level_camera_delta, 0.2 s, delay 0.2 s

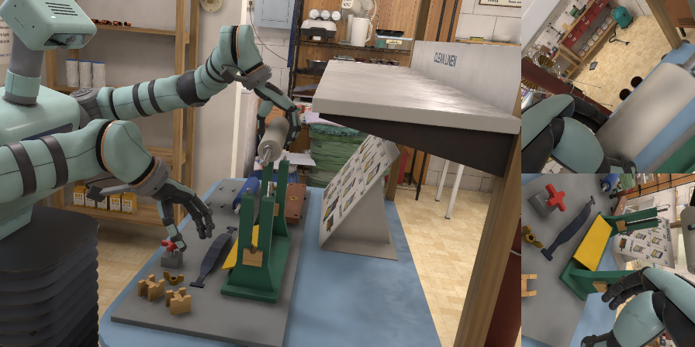R -85 338 679, 44 86 -26, 50 1 86, 45, tips 13 10 104, 18 68 105, 3 68 105. L 51 210 902, 0 100 1, -99 0 16, 36, tips 15 -11 105, 18 -60 105, 4 -60 105. Base. Camera 504, 2 30 95, 100 -8 0

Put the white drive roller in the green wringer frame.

R499500501500500500501t500500500i500500500m500500500 L492510487499500500485t501470492i499520494m500511495
